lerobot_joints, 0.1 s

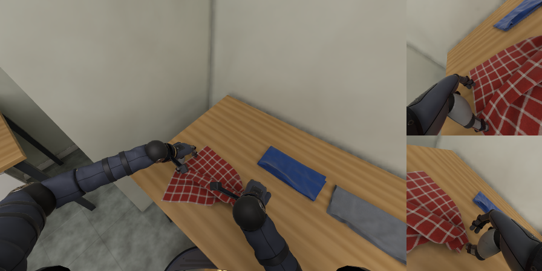R joints -15 10 -34 134 -37 -100 58, 335 -156 73, 2 -2 -100, 82 -58 3, 29, tips 15 25 124, 23 69 126, 6 69 125, -10 40 66, -22 40 59. L joints 42 37 -70 102 35 -52 28, 503 73 38, 1 -1 -100, -79 62 -1, 89, tips 16 5 124, 24 -98 125, 7 -99 125, -10 -40 67, -22 -39 59. Torso joints 763. Base. Head 0 50. Camera 127 0 670, 64 0 -77, 0 -100 0
{"right_j1.pos": -14.5, "right_j2.pos": 9.6, "right_j3.pos": -34.3, "right_j4.pos": 134.4, "right_j5.pos": -37.2, "right_j6.pos": -99.9, "right_j7.pos": 58.2, "right_grip.pos": 31, "right_thumb_x.pos": 14.8, "right_thumb_y.pos": 24.7, "right_thumb_z.pos": 124.2, "right_index_x.pos": 23.3, "right_index_y.pos": 68.8, "right_index_z.pos": 125.6, "right_middle_x.pos": 6.0, "right_middle_y.pos": 69.2, "right_middle_z.pos": 125.2, "right_ring_x.pos": -10.1, "right_ring_y.pos": 40.3, "right_ring_z.pos": 65.7, "right_little_x.pos": -22.0, "right_little_y.pos": 39.9, "right_little_z.pos": 58.7, "left_j1.pos": 41.9, "left_j2.pos": 37.1, "left_j3.pos": -70.1, "left_j4.pos": 102.2, "left_j5.pos": 35.2, "left_j6.pos": -51.8, "left_j7.pos": 27.5, "left_grip.pos": 93, "left_thumb_x.pos": 15.5, "left_thumb_y.pos": 5.3, "left_thumb_z.pos": 124.4, "left_index_x.pos": 24.0, "left_index_y.pos": -98.3, "left_index_z.pos": 125.3, "left_middle_x.pos": 6.6, "left_middle_y.pos": -99.2, "left_middle_z.pos": 125.3, "left_ring_x.pos": -9.7, "left_ring_y.pos": -40.2, "left_ring_z.pos": 66.5, "left_little_x.pos": -21.6, "left_little_y.pos": -38.8, "left_little_z.pos": 59.3, "t1.pos": 763.1, "forward.pos": 0.0, "left.pos": 0.0, "turn_left.pos": 0.0, "pan.pos": 0.0, "tilt.pos": 50.0}

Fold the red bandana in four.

{"right_j1.pos": -12.8, "right_j2.pos": 10.9, "right_j3.pos": -34.1, "right_j4.pos": 137.1, "right_j5.pos": -33.7, "right_j6.pos": -100.5, "right_j7.pos": 53.2, "right_grip.pos": 31, "right_thumb_x.pos": 14.7, "right_thumb_y.pos": 24.6, "right_thumb_z.pos": 124.6, "right_index_x.pos": 23.3, "right_index_y.pos": 68.9, "right_index_z.pos": 125.5, "right_middle_x.pos": 5.9, "right_middle_y.pos": 69.5, "right_middle_z.pos": 125.1, "right_ring_x.pos": -10.1, "right_ring_y.pos": 40.1, "right_ring_z.pos": 65.8, "right_little_x.pos": -21.0, "right_little_y.pos": 38.9, "right_little_z.pos": 59.7, "left_j1.pos": 40.3, "left_j2.pos": 37.7, "left_j3.pos": -67.8, "left_j4.pos": 106.9, "left_j5.pos": 30.0, "left_j6.pos": -57.2, "left_j7.pos": 34.9, "left_grip.pos": 83, "left_thumb_x.pos": 14.5, "left_thumb_y.pos": 0.3, "left_thumb_z.pos": 124.4, "left_index_x.pos": 24.1, "left_index_y.pos": -93.9, "left_index_z.pos": 125.2, "left_middle_x.pos": 6.6, "left_middle_y.pos": -94.2, "left_middle_z.pos": 125.3, "left_ring_x.pos": -9.7, "left_ring_y.pos": -40.2, "left_ring_z.pos": 66.6, "left_little_x.pos": -21.2, "left_little_y.pos": -38.7, "left_little_z.pos": 59.9, "t1.pos": 763.2, "forward.pos": 0.0, "left.pos": 0.0, "turn_left.pos": 0.0, "pan.pos": 0.0, "tilt.pos": 50.1}
